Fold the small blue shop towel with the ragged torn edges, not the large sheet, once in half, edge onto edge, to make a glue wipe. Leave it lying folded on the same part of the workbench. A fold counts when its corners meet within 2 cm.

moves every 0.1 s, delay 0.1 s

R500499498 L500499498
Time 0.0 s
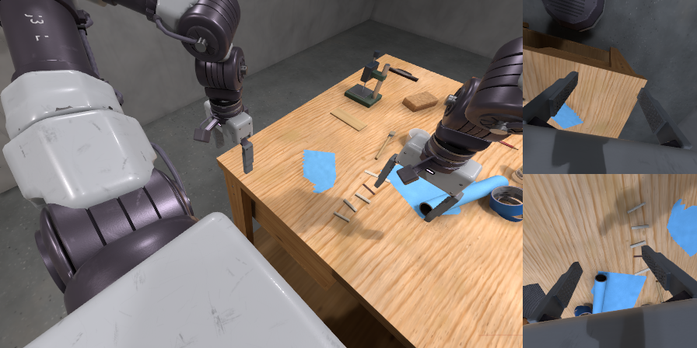C553 R574610315500600500433500575104e571503258 L481613349500600500434500575104e428510341

hold
L500499499500501499500
L500499500500502498500
L500500501499503497500
L500501501498504496500e492506499
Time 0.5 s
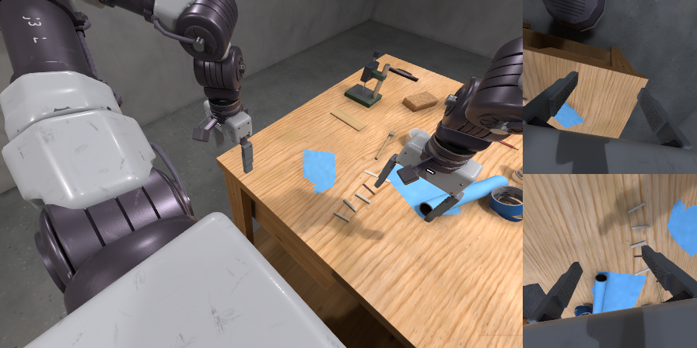C553 R574610315500600500433500575104e571503258 L481613349502600500435502576104e427511341

L501502501498506495500
L501502501498508493500
L503503502498510491500e483515496
L505504503498511490500
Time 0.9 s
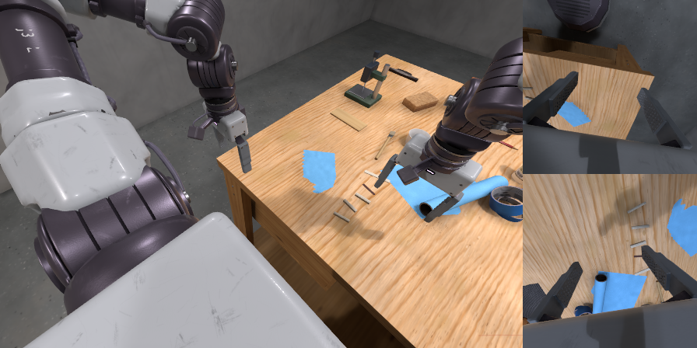C553 R574611315500600500434500575104e571503258 L481614351510599495443510581104e422515340

L507506502499513489500
L510507502499515487500
L513508502500517485500
L517509501501520484500e486534501
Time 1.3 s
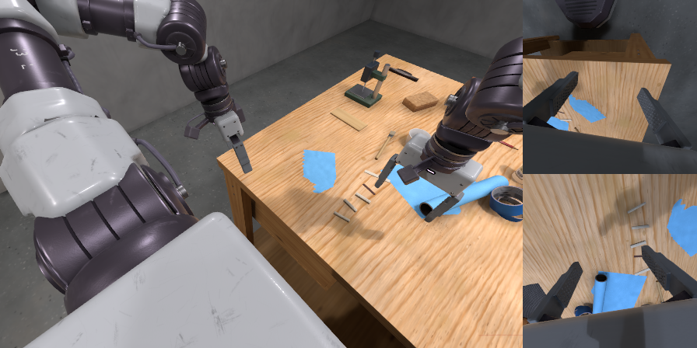C553 R575610315500600500434500575104e572503258 L485617352525596490462520591104e414523339

L521509500502522483500e489538503
L527510499504523481500e492541504
L532510499506525480500e499542507
L537509497508527479500e503542510
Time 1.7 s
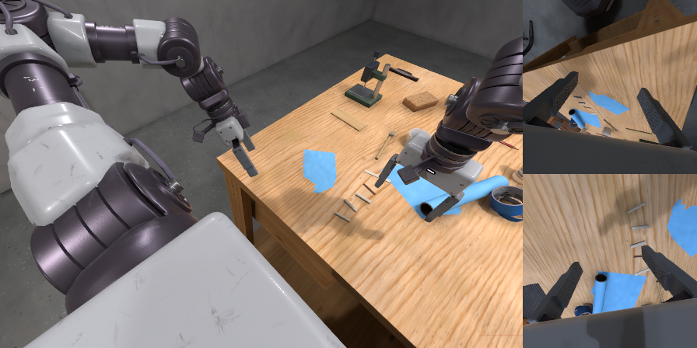C553 R575610315500600500434500575104e572503258 L494621353544588482498521598104e410537339

L541507496510529478500
L546505494513530477500e515540513
L549503493515531476500e522536515
L553500492518532476500e529530517
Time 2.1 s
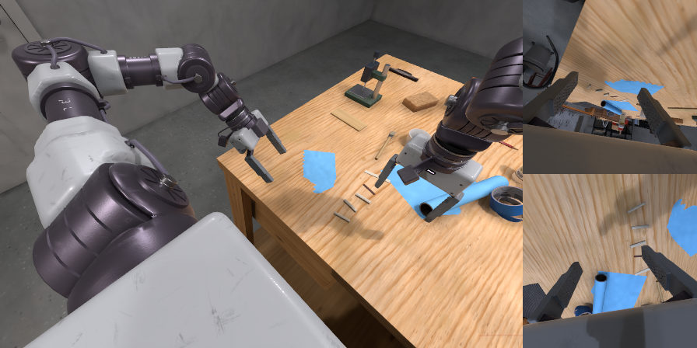C553 R575611315500600500434500575104e572503258 L512624351560574471542501591104e413554343

L554498490520532476500e534526518
L556495489523533477500e540519519
L554496486525533479500e545513520
L550496484528533482500e547505519
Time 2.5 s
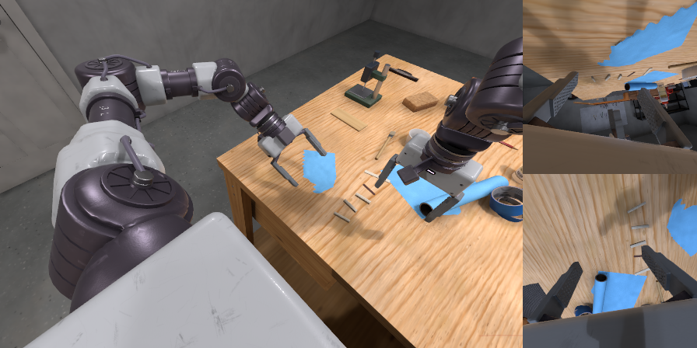C553 R575610315500600500434500575104e572502258 L534624347567563460571460557104e427564350

L543499480529535486500e551497518
L535501479530536490500e554491517
L527503482530536493500e553484514
L520503487530535495500e549477510
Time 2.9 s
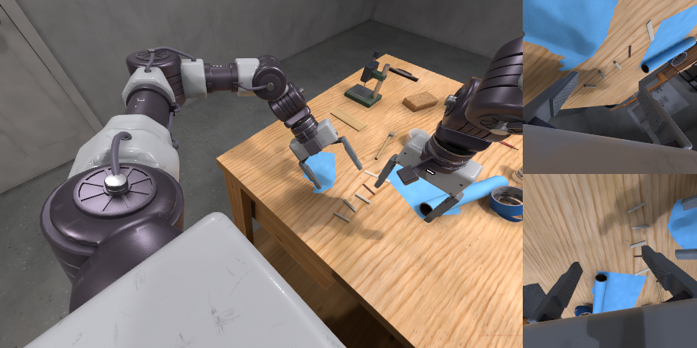C553 R574610315500600500433500575104e571502258 L551624340558568455575434497104e446564357

L514500493530535496500e546470507
L510498499529534498500e545467505
L507495505528534499500e543465500
L504493511527532500500e538464497
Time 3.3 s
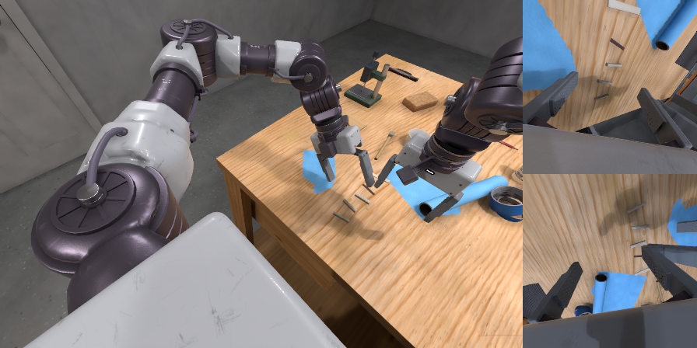C553 R574611315500600500433500575104e571503258 L556625338540583461554444437104e465553360

L501490516526530501500e534463494
L497488520524527503500e530463492
L494487522521524505500e525465491
L488487523519521507500e522469490
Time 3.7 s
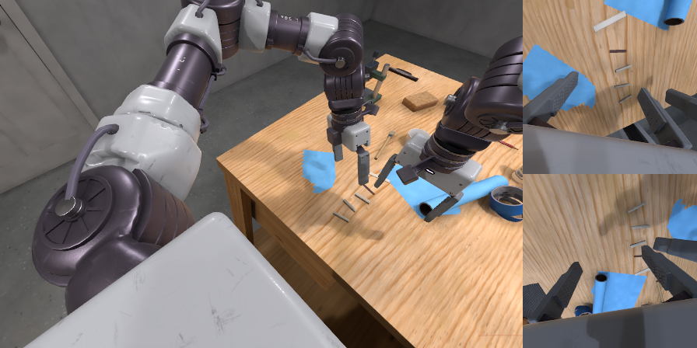C553 R574610315500600500433500575104e571502258 L556621346526594479521474406104e477537358

L482488523516518509500e518472490
L477491521512514510500e515476490
L475493517509510511500
L476494513506506510500
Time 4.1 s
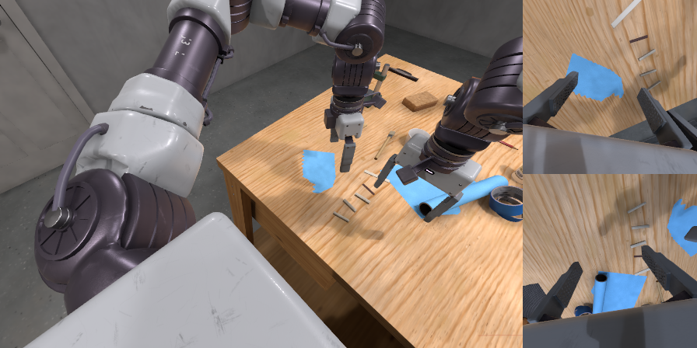C553 R574610315500600500433500575104e571502258 L549617356511599495499495400104e483525355

L480495509504504508500
L484497506502502506500
L491498503501501503500
hold
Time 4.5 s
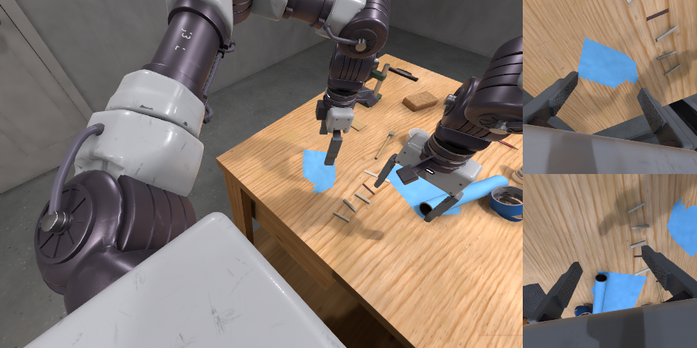C553 R574610315500600500433500575104e571502258 L541615360501600499494499400104e485521353

L499499499
hold
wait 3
L499498496
hold
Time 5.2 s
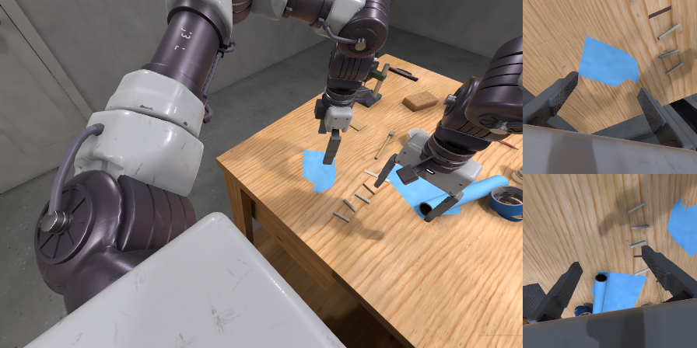C553 R574610315500600500434500575104e571502258 L541615360500600499494499400104e484521353

hold
L500499498
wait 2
L500509497501500500460e507504500
L501519497501500500460e509509501
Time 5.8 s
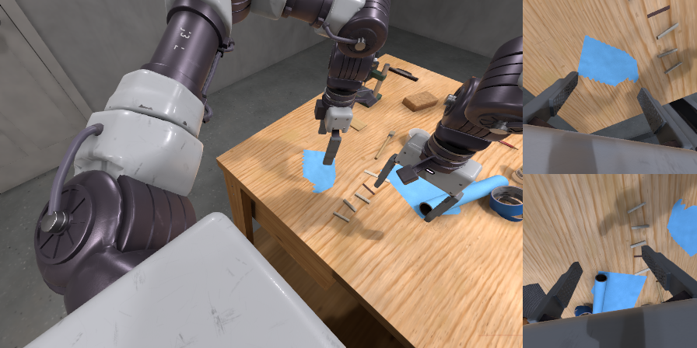C553 R574610315500600500433500575104e571502258 L541615360500600499494499400104e484521353

L501525497500500500460
L501524497500501500460
L501523497500501500460e505520505
L500521496500500500460e505522505
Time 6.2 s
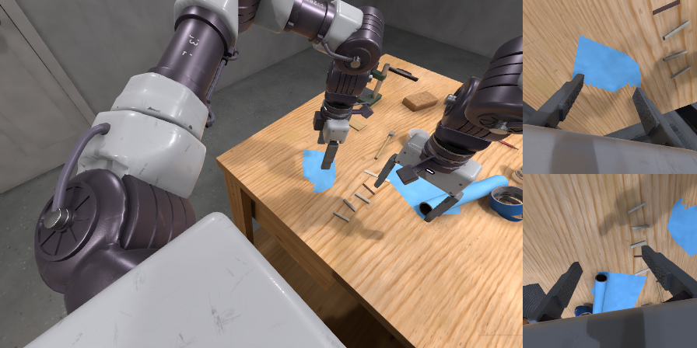C553 R574610315500600500433500575104e571502258 L541624359500600500494500400080e486525354

L500518497500500500461e504520504
L500515498
L500508499
hold
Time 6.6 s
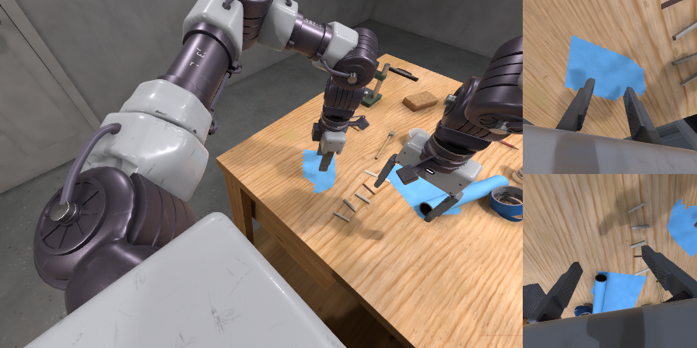C553 R574610315500600500433500575104e571502258 L542632359500600500493500400044e488532355

L500499498
hold
hold
L500506499
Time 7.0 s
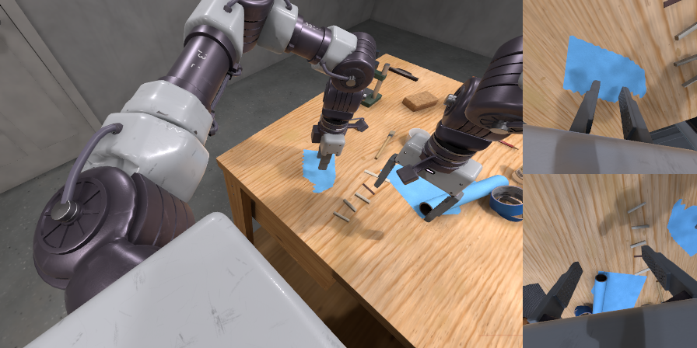C553 R574610315500600500433500575104e571502258 L542633359500600500493500400032e488533355

L499512499
L499516498
L500516498
L500516498
